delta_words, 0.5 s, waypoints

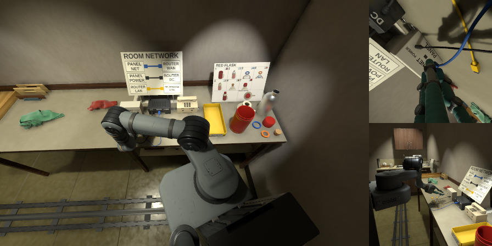R -367 815 555, -23 49 84, 14 87 -47, 18. Base. Camera 897, 0 84 55, 100 0 0

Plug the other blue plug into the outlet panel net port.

R left 30 down 23 away 25 cw 17 tipleft 1 close 18 B500500500
